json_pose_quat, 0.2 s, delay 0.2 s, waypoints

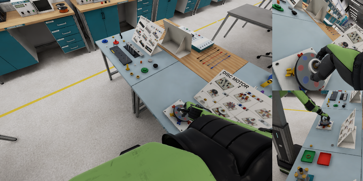R 262 -470 80, 0 0 -100, 62 -78 0, 63, tips 15 8 124, 24 85 125, 6 86 125, -10 40 65. Base. Head -22 56. Camera 116 -27 799, 52 -21 -83, -38 -93 0
{"arm": {"position": [0.262, -0.470, 0.080], "rotation": [0.000, -0.944, -0.329, 0.001], "gripper": 0.063, "thumb": [0.015, 0.008, 0.124], "index": [0.024, 0.085, 0.125], "middle": [0.006, 0.086, 0.125], "ring": [-0.010, 0.040, 0.065]}, "base": [0.000, 0.000, 0.000], "head": [-0.385, 0.978]}

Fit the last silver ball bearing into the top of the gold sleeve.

{"arm": {"position": [0.262, -0.470, 0.090], "rotation": [0.000, -0.943, -0.333, 0.001], "index": [0.024, 0.086, 0.125], "middle": [0.006, 0.085, 0.125]}, "head": [-0.387, 0.978]}
